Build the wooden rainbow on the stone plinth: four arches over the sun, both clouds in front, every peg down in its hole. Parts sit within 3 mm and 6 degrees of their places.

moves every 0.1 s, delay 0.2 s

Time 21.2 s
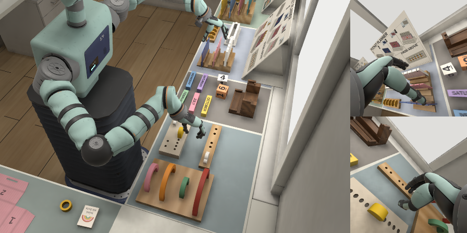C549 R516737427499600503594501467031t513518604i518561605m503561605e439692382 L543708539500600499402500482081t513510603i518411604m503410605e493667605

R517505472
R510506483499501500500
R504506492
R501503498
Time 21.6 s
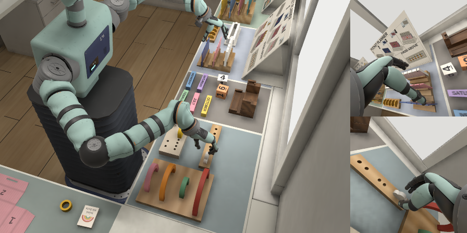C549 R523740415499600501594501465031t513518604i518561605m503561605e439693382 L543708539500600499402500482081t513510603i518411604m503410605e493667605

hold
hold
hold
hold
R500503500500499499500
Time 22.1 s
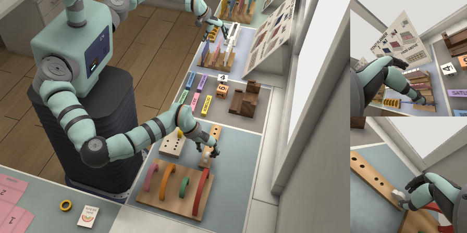C549 R524741413499600500594501465031t513518604i518561605m503561605e439694382 L542708539500600499402500482081t513510603i518411604m503410605e493667605

R500507500
R499510499
R499512500
R499507500
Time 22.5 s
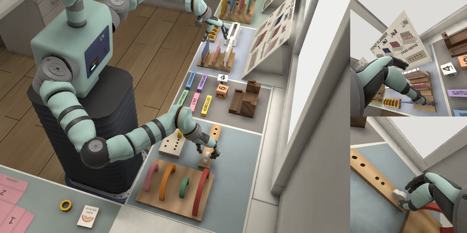C549 R525744413500600500594500466031t513518604i518561605m503561605e439695382 L543708539500600499402500482081t513510603i518411604m503410605e493667605

hold
hold
Rt500504501i500497501m500496501
Rt499505501i501497501m500494499
Rt501511499i501493499m500493498
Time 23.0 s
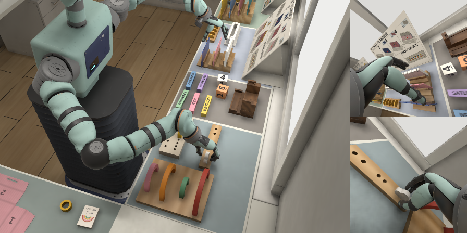C549 R525747413500600500594500466030t513518604i518561605m503560605e439697383 L542708539500600499402500482081t513510603i518411604m503410605e493667605

Rt501512498i501493499m500493498
Rt502512497i500493498m500493497
Rt502511497i500493498m501493497
Rt501510497i500493498m501493497
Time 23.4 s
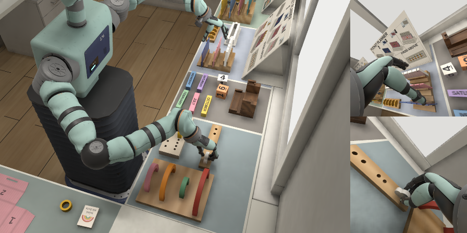C549 R525747413500600500594500466012t514529604i519554605m503553604e439697383 L543708539500600499402500482081t513510603i518411604m503410605e493667605

Rt501512496i500493498m501494497
Rt500512496m500494497
Ri499493498m500494497
hold
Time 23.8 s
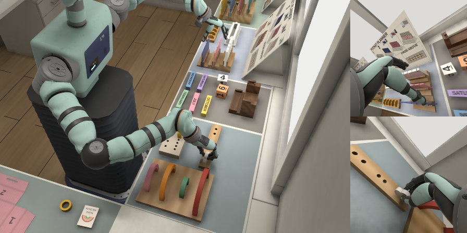C549 R525747413500600500594500466007t514531603i519551604m504550602e439697383 L543708539500600499402500482081t513510603i518411604m503410605e493667605

hold
R498492500
R496485501
R483485507500499500500
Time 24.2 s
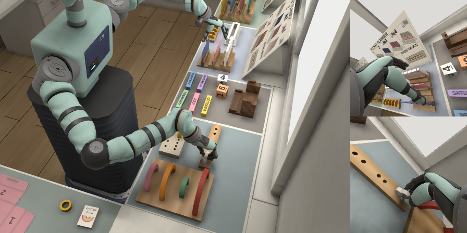C549 R525746413500600500594500466007t514531603i519551604m504550602e439697383 L543708539500600499402500482081t513510603i518411604m503410605e493667605

R468487513501498500500
R458491518502498501500
R454495520503497501500
R454496520503497502500
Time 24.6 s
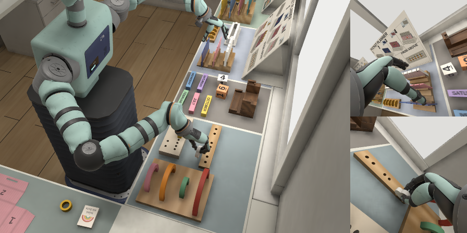C549 R513740419500600502595500468007t514531603i519551604m504550602e433693378 L542708539500600499402500482081t513510603i518411604m503410605e493667605

R456496519502497502500
R462497517502498502500e488494493
R469499514502498502500e491495495
R479502509
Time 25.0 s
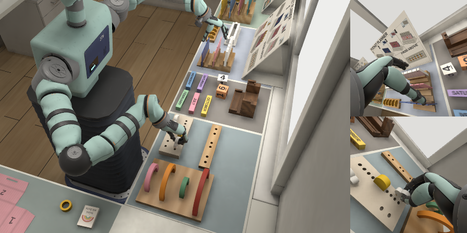C549 R496739427500600504596502472007t514531603i519551604m504550602e426692375 L542708539500600499402500482081t513510603i518411604m503410605e493667605

R488505504
hold
hold
hold
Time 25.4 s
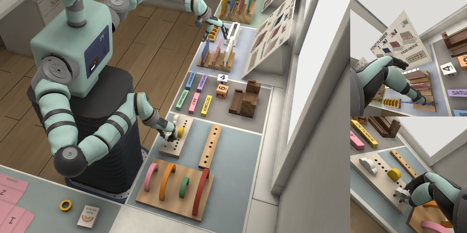C549 R488741430498600506596503473007t514531603i519551604m504550602e423692373 L542708539500600499402500482081t513510603i518411604m503410605e493667605

hold
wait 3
R498500501501500500500
R496501502
R497500501501500500500
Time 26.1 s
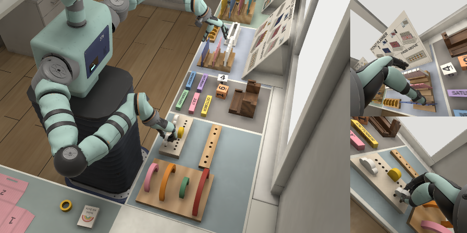C549 R489741430498600506596504473007t514531603i519551604m504550602e423692373 L542708539500600499402500482081t513510603i518411604m503410605e493667605

hold
hold
hold
hold
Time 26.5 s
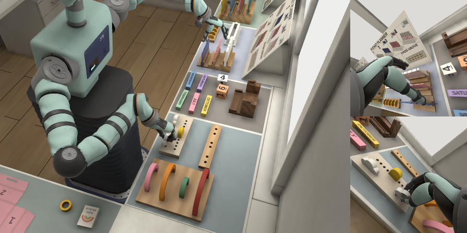C549 R488742431498600507596504473007t514531603i519551604m504550602e422692373 L542708539500600499402500482081t513510603i518411604m503410605e493667605

hold
R499499500499500500500
R499501500
R499503501
R499504500
R499504500
R499504500
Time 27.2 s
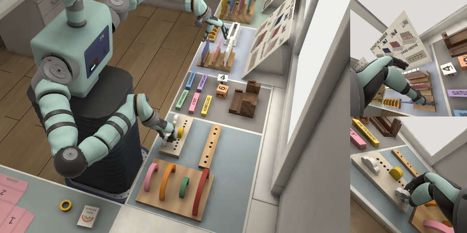C549 R488743431498600507596504473007t514531604i519551604m504550602e423693374 L542708539500600499402500482081t513510603i518411604m503410605e493667605

R499502500
R499500500
hold
hold
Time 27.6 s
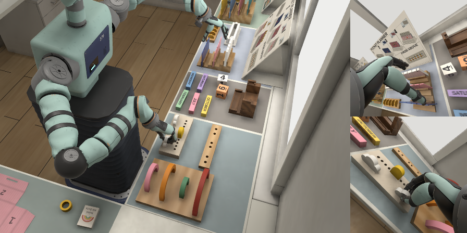C549 R488745431498600507596504473007t514531604i519551604m504550602e422694374 L542708539500600499402500482081t513510603i518411604m503410605e493667605

Rt500508497i500496498m500496498
Rt500502500i500499500m500499500
Rt500499500i500501500m500501500
Rt500499500i500502500m500502500
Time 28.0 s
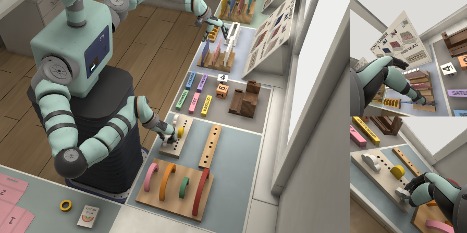C549 R488745431498600507596504473008t514530604i519551604m504550602e422694374 L542708539500600499402500482081t513510603i518411604m503410605e493667605

Rt500498500i500502500m500502500
Rt500498500i500503500m500503500
Rt500491500i500507500m500508501
Rt499489500i499508500m500509502
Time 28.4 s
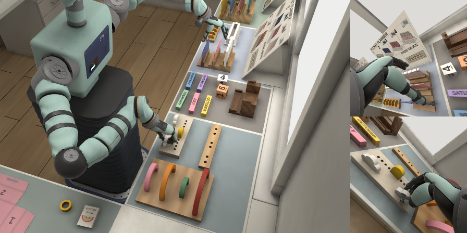C549 R488745431497600507596504473012t514528604i519553604m504552602e422694374 L542708539500600499402500482081t513510603i518411604m503410605e493667605

Ri499506500m500507502
Ri499504501m500504502
Rt500497500
hold
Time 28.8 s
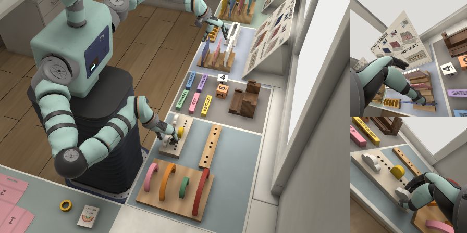C549 R488745431497600507596504473030t513518604i518561604m504561604e422694374 L542708539500600499402500482081t513510603i518411604m503410605e493667605

Rm500501500
hold
R499497500
R498491500
R499483498
R503473490
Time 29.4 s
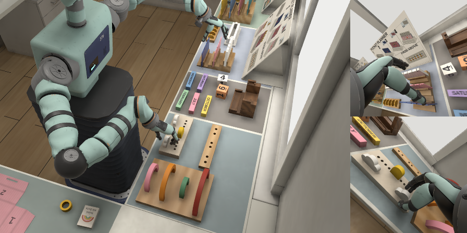C549 R488745431497600507596504473034t513516604i518563605m504563605e422694374 L542708539500600499402500482081t513510603i518411604m503410605e493667605

R506469481500501500500
R509476469499502500500
R513485460498502499500
R514489455498502499500
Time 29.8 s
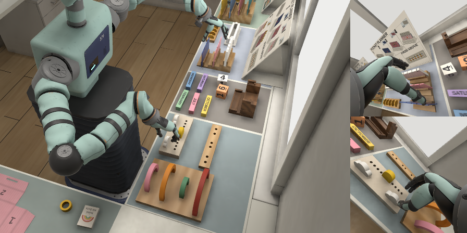C549 R490733424498600506596504472034t513516604i518563605m504563605e418684371 L542708539500600499402500482081t513510603i518411604m503410605e493667605

R514491452498503499500
R515491453498503499500
R514491454498502499500
R513493455497502499500
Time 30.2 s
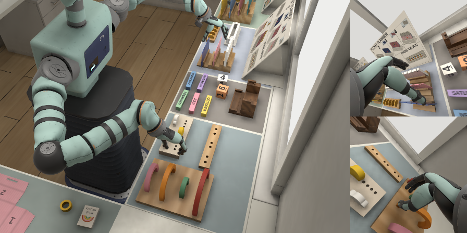C549 R496729404499600504595503469034t513516604i518563605m504563605e412680369 L542708539500600499402500482081t513510603i518411604m503410605e493667605

R512499459497503499500
R509510471
R505517485
R501515494
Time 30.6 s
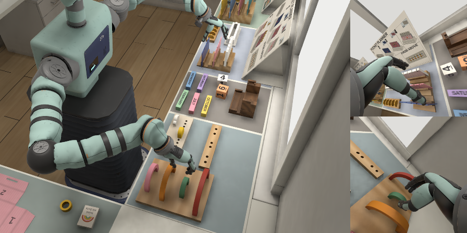C549 R501728386499600501594501466034t513516604i518563605m504563605e410680369 L542708539500600499402500482081t513510603i518411604m503410605e493667605

R500509499
R499504501
hold
hold
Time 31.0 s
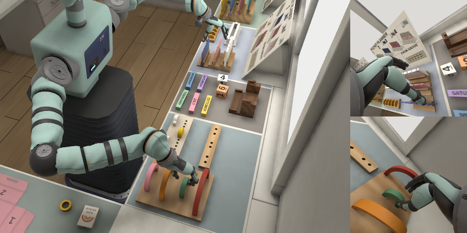C549 R503735382499600500594501465034t513516604i518563605m504563605e410683369 L542708539500600499402500482081t513510603i518411604m503410605e493667605

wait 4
R499498501
hold
hold
R499503502
R499508503500499499500
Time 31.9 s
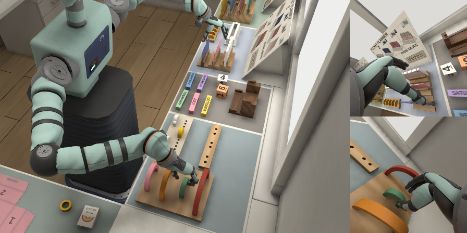C549 R503735382500600500594500465034t513516604i518563605m504563605e410683369 L542708539500600499402500482081t513510603i518411604m503410605e493667605

R499511502
R499512501
R498507501
hold
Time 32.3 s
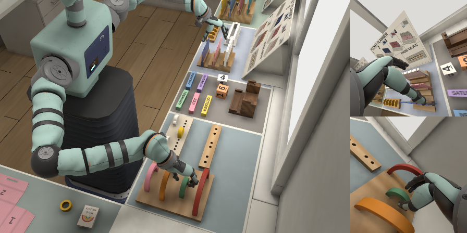C549 R503739383500600500594500466034t513516604i518563605m504563605e410685369 L542708539500600499402500482081t513510603i518411604m503410605e493667605

hold
hold
Rt500506501i500497501m500497501
Rt500508500i501493499m500493498
Rt500511499i501493499
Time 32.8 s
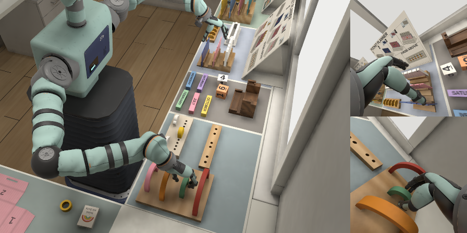C549 R503740383500600500594500466034t513516604i518563605m504563605e410686369 L542708539500600499402500482081t513510603i518411604m503410605e493667605

Rt501512498i501493499m500493498
Rt501511498i500493498m500493497
Rt502510498i499493498m500493497
Rt501511497i499493498m500493497
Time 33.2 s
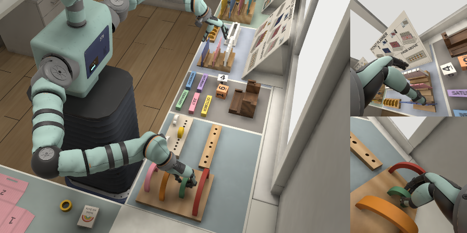C549 R503740383500600500594500466013t514529603i519554605m504554603e410686369 L542708539500600499402500482081t513510603i518411604m503410605e493667605

Rt501512497i499493498m500494497
Rt500512496m500494497
Rm500494497
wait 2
R500492500
R501485504
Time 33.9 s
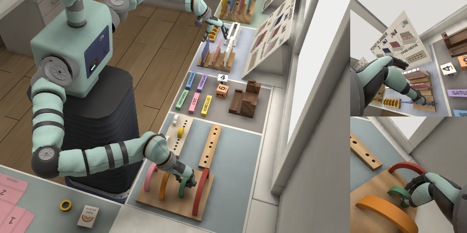C549 R503740383500600500594500466011t514529604i519553604m503552602e410686369 L542708539500600499402500482081t513510603i518411604m503410605e493667605

R505482518
R511482533501500501500
R513484545501499502500
R511487550501499502500
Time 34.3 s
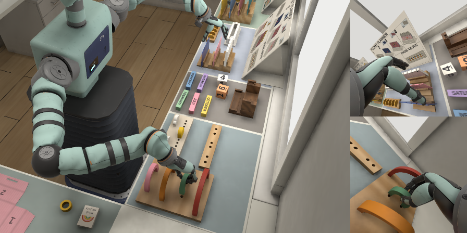C549 R504736386500600500594500466011t514529604i519553604m503552602e412685370 L542708538500600499402500482081t513510603i518411604m503410605e493667605

R506488552502499501500
R501488552502499501500
R496488551501498502500
R491487551501498502500
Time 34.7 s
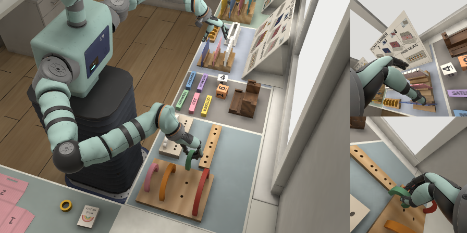C549 R510730407498600503594503467011t514529604i519553604m503552602e425686374 L543708539500600499402500482081t513510603i518411604m503410605e493667605

R486487550502499502500
R483489547
R485502536501499501500
R489515523
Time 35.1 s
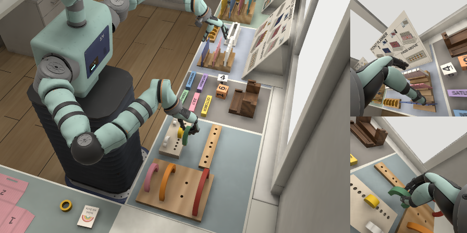C549 R507725430495600504595506469011t514529604i519553604m503552602e437683379 L542708539500600499402500482081t513510603i518411604m503410605e493667605

R494516511
R497511503
R498506500
hold
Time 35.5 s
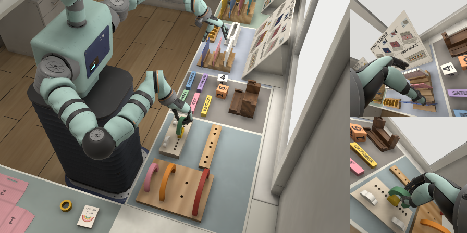C549 R502729442494600505595507470011t514529604i519553604m503552602e442685383 L543708539500600499402500482081t513510603i518411604m503410605e493667605

hold
hold
hold
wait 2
R499498499
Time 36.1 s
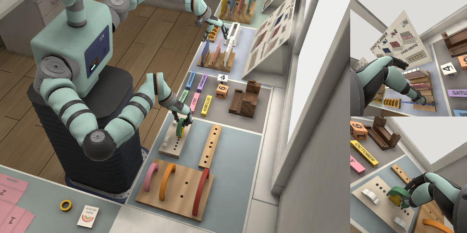C549 R502731442494600505595507470011t514529604i519553604m503552602e442687383 L543708539500600499402500482081t513510603i518411604m503410605e493667605

hold
R499499499
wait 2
R498501500501499500500
R498504500502498499500
R498506500
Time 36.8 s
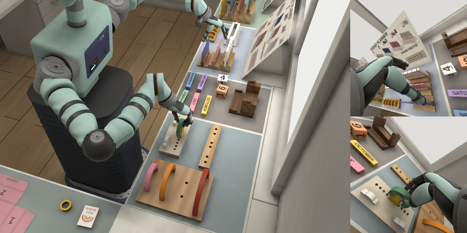C549 R502732442494600506595507471011t514529604i519553604m503552602e442687383 L543708539500600499402500482081t513510603i518411604m503410605e493667605

R498506499
R498505500
R499503500
R499500500
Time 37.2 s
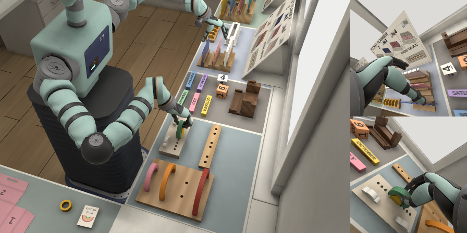C549 R502735441495600507596507472011t514529604i519553604m503552602e441689382 L542708539500600499402500482081t513510603i518411604m503410605e493667605

hold
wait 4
R499499500
R499501500500500499500
R498503500
